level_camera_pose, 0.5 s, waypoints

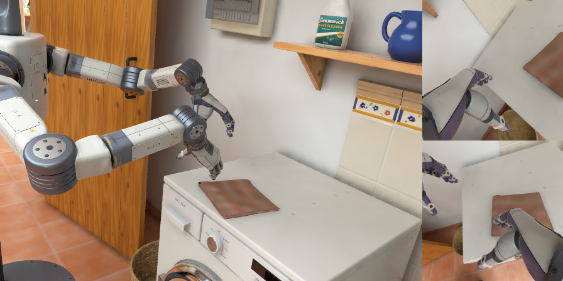R 5 420 989, -34 72 60, 94 29 18, 90, tips 15 -7 125, 21 96 127, 4 100 125, -12 101 122, -28 101 104. L 53 378 1162, 0 100 0, -97 0 -23, 96, tips 15 12 123, 21 -106 124, 4 -106 125, -13 -107 122, -28 -104 102. Base. Camera 1361, 4 33 94, 99 -11 0
R501605497466572560594529518090t500500500i500500500m500500500r500500500l500500500 L513595540500600500403500477096t500500500i500500500m500500500r500500500l500500500 B500500500

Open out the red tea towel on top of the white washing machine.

R517599492490598515594505534091i500504499
